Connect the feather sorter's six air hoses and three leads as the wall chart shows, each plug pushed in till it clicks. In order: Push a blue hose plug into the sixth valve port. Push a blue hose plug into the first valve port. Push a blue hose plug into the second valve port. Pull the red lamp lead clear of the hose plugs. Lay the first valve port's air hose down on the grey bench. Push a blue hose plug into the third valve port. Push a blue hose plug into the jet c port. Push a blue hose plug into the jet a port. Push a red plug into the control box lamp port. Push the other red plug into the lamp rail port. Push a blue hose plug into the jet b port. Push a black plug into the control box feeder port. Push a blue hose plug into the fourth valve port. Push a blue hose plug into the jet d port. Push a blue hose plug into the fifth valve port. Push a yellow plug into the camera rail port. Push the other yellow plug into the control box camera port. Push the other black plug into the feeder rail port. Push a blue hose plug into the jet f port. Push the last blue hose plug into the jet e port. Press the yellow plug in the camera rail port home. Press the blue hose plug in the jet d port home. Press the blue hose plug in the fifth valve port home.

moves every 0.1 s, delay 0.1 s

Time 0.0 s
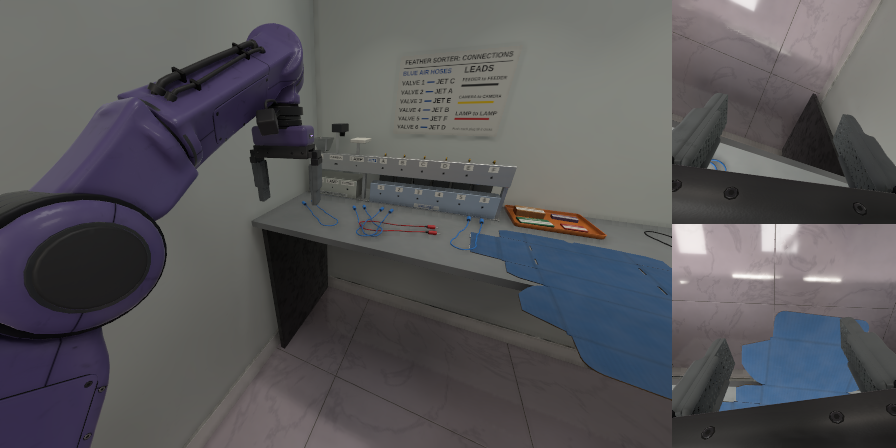C526 R643536265499600499402500518094e572514231 L479539348501600499402501520094e454525278 E512526

hold
E491500
E468501
E435502
E401504
E374504
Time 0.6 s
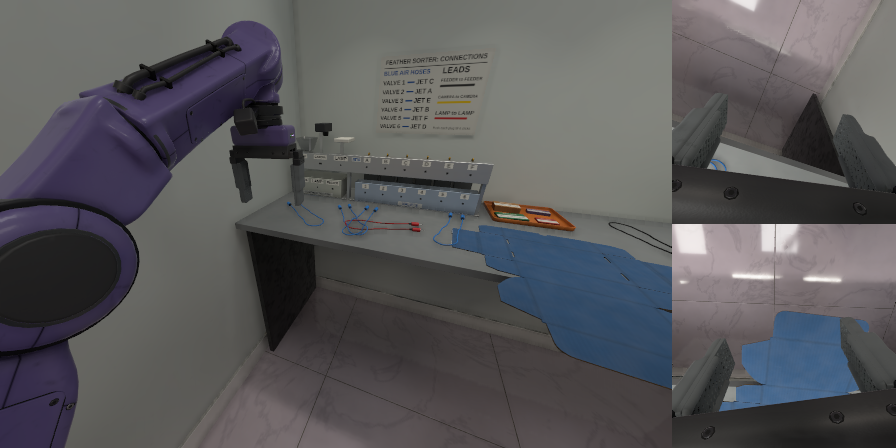C526 R638535279500600499400500508094e571514238 L467539345501600499400501510094e449525273 E506526

E360505
E361505
E376504
E404503
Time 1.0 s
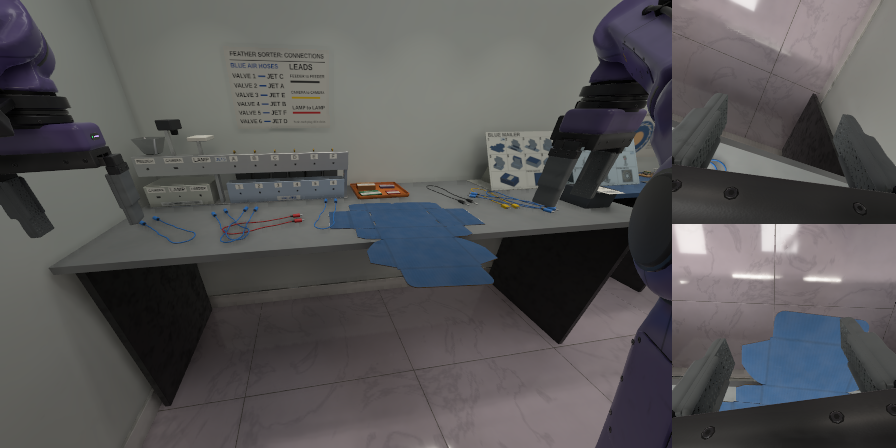C527 R589535341500600499410500455094e553513271 L408538308501600499410501457094e430524237 E474527

E441502
hold
hold
hold
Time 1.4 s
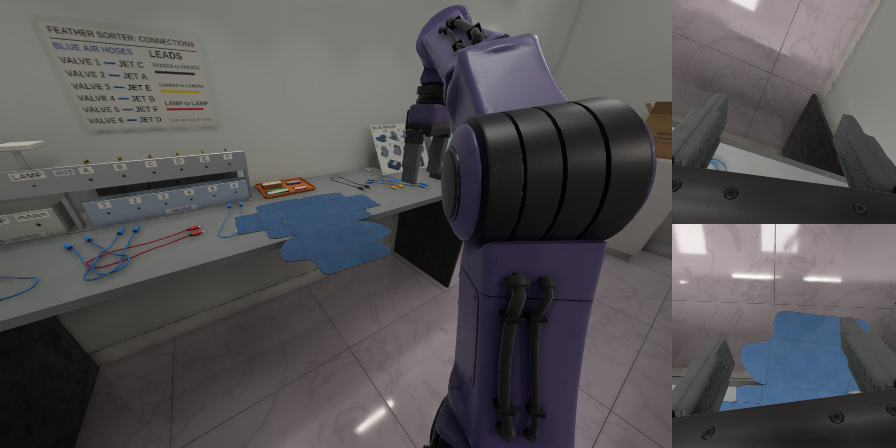C528 R546535362500600499430500429094e534513285 L386538273502600500429501430094e429524213 E456528

hold
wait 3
R500496500e500497500 L500496500e500497500
R500490500e500491500 L500490500e500491500
R500483500e500483500 L500483500e500483500
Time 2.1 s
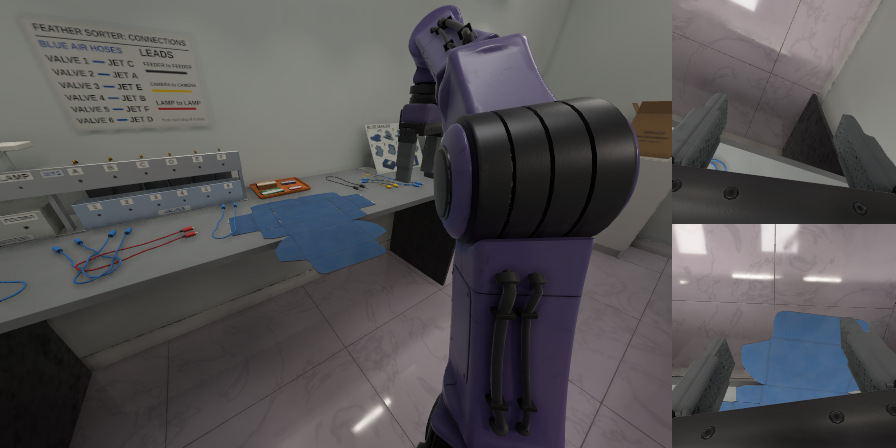C528 R544535362500600499430500428094e534513285 L385538272502600500430501429094e429524212 E455528

R500476500e501478500 L500476500e499479501
R500470500e502475502 L500470500e497479504
R500470500e502475502 L500469500e497478504
R500473500e501475501 L500472500e499477502
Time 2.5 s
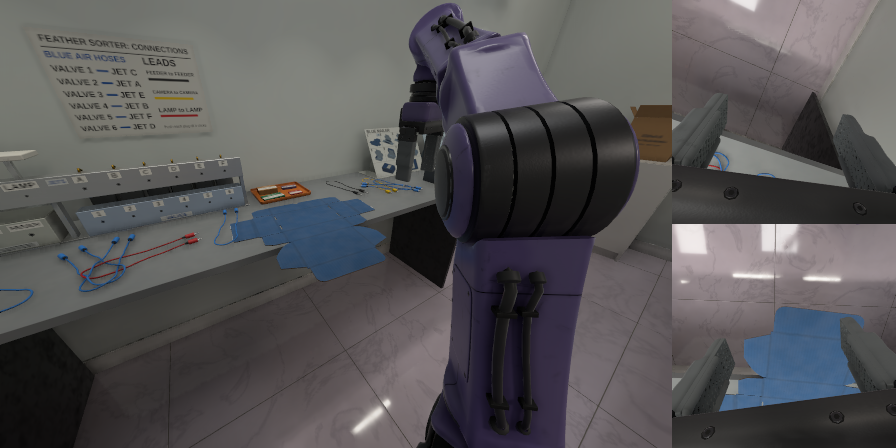C528 R544534362500600499430500428094e534513286 L385537272502600500429501429094e429524213 E455528

R500475499e500475500 L500475500e500475500
R500474499e500475500 L500475500e500476501
R500475500e500475500 L500476500e500475500
R500475500e500475500 L500475500e500476501
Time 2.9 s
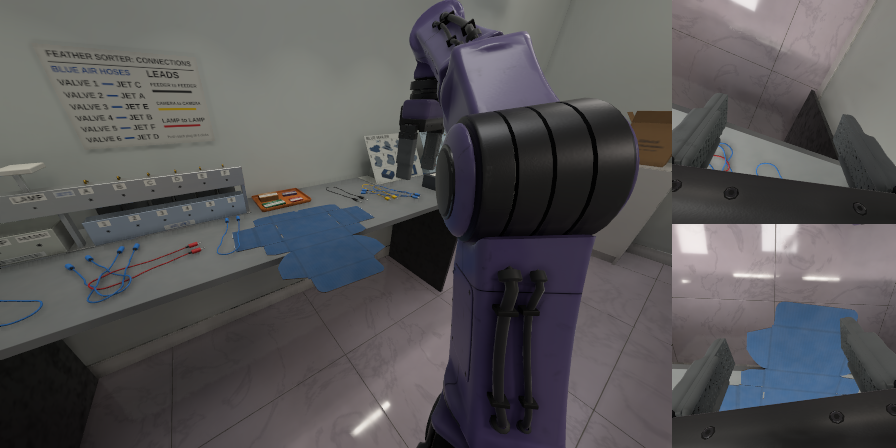C528 R544533362500600499430500428094e534513286 L385536272502600500430501429094e429525213 E455528

R500476500e500475500 L500476500e500475500
R500475500e500475500 L500475500e500476500
R500476500e500475500 L500476499e500475499
R500476500e499476500 L500476499e500475499
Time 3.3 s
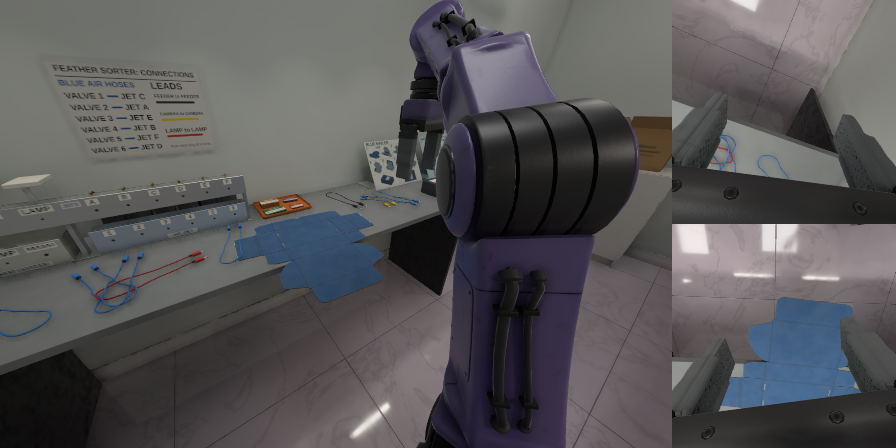C528 R544533362500600499430500428094e534513286 L385536272502600500430501429094e429525213 E455528

R500477500e499476499 L500477500e500475499
R500480500e498475498 L500480500e502473497
R500486500e497479497 L499485500e503476496
hold
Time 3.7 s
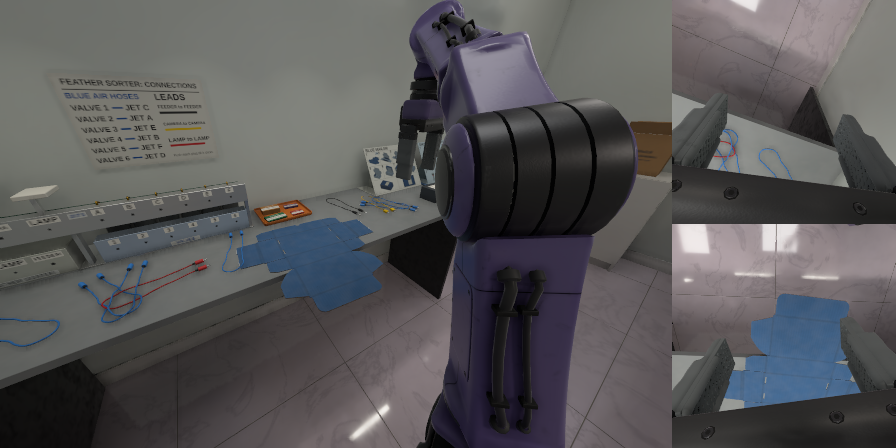C528 R544533362500600499431500428094e534513286 L385537272502600500429501429094e429524213 E455528

hold
hold
R500499500
hold
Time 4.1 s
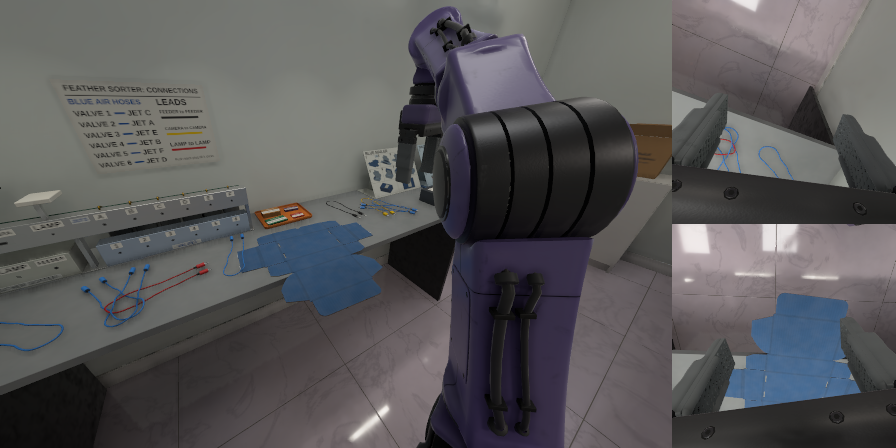C528 R544535362500600499430500428094e533513285 L385538272502600500430501429094e429524212 E455528

hold
E503501
E520504
E551511
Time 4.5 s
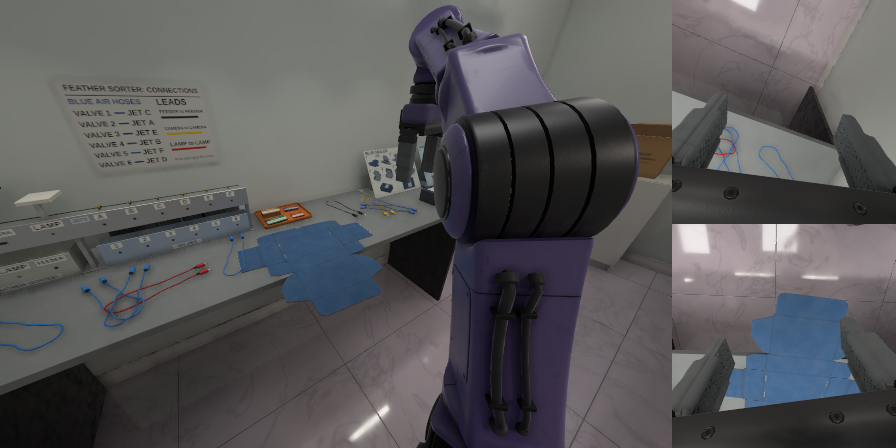C528 R544535362500600499430500428094e534513285 L385538272502600500429501429094e429524212 E455528

E586519
E614526
E628528
E623527
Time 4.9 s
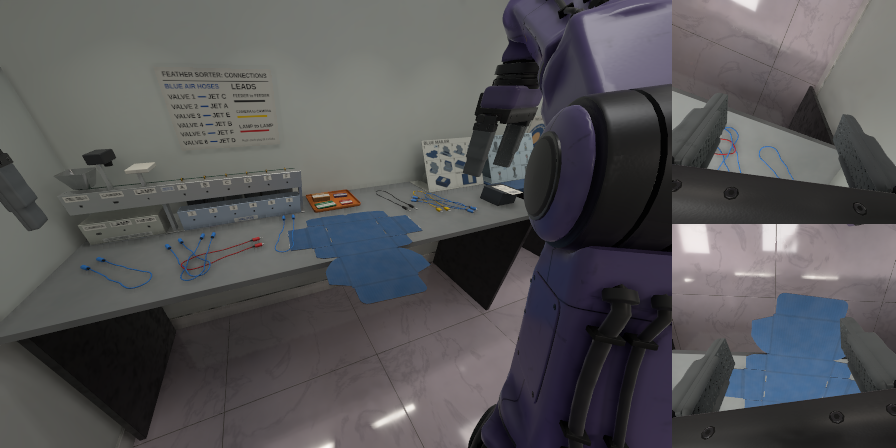C531 R582533346500600499413500451094e550511274 L404536303501600499412501452094e429522234 E471532

E601522
E565515
hold
hold
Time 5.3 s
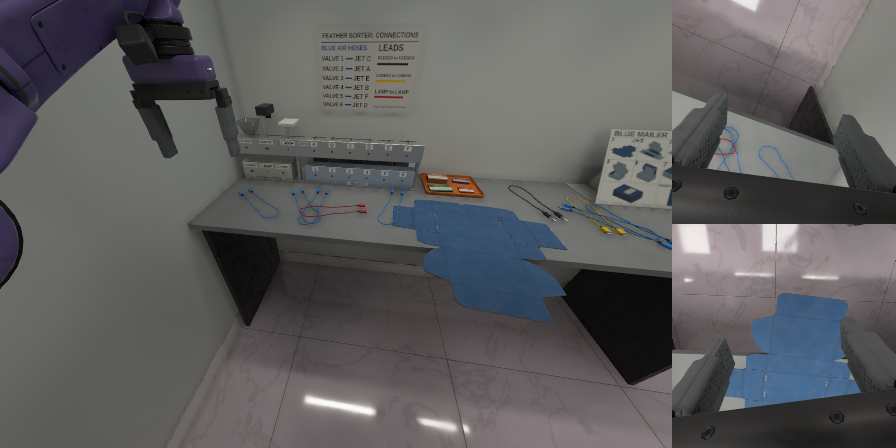C537 R628530299500600499400500494094e568509249 L449533340501600499400501495094e442519266 E497537

hold
hold
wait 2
B501500501
B508500510
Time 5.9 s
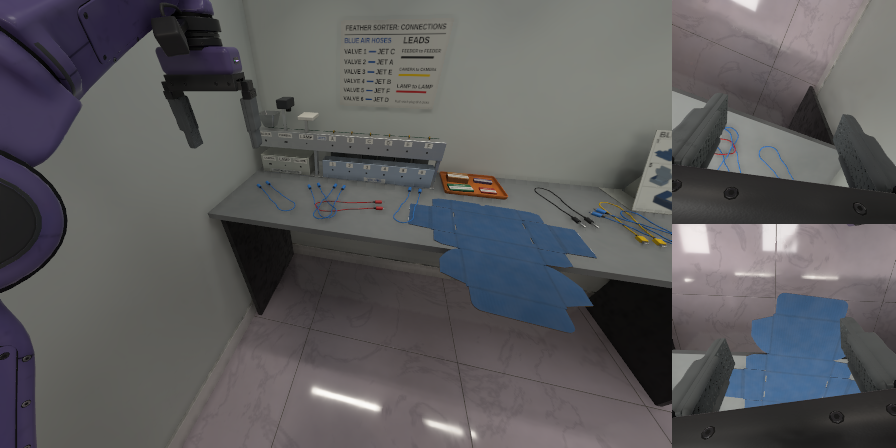C538 R631530293500600499400500499094e569508246 L455533342501600499400501500094e444519268 E500538

B522500526
R498500504 B536501545
R497501508 L497504506 B545502557
B547503559
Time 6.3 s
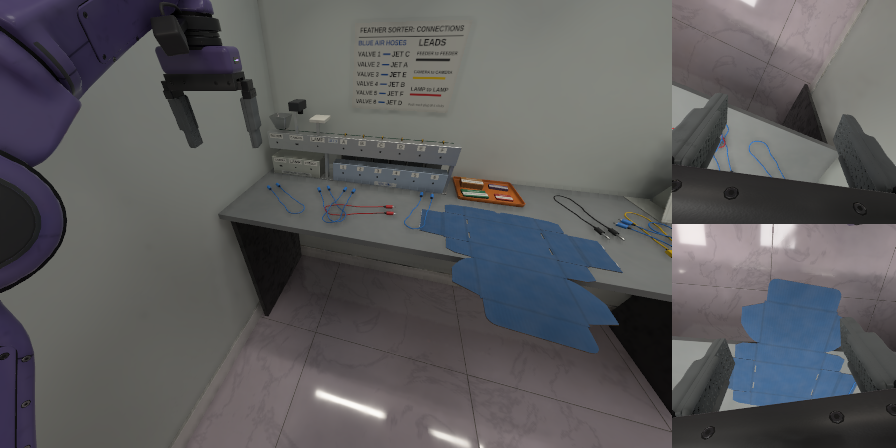C538 R631530293499600500400499499094e568509248 L455532342501600499400501500094e443519270 E500538

R498499501 B541502549
B527501532
R502499494 B513500512
R503499492 L504496494 B513500501
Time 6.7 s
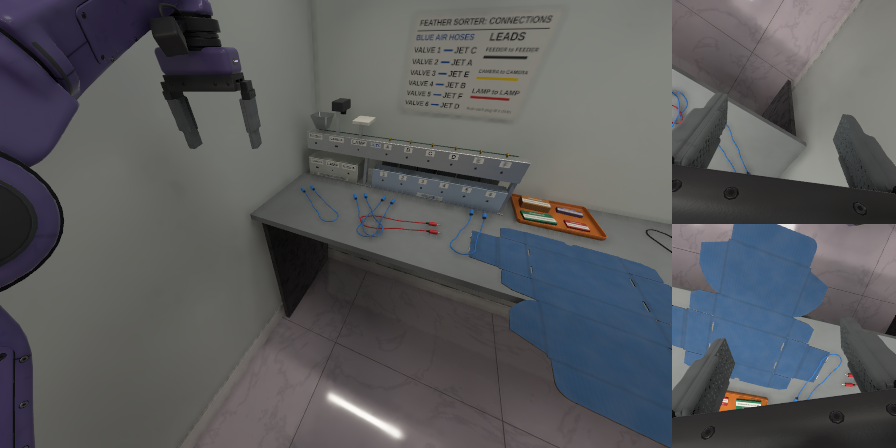C538 R631530293500600498400500499094e570508245 L455534342501600498400501500094e444518267 E500538

B525500498
B541500499
B552500499
R499502508 B558500499
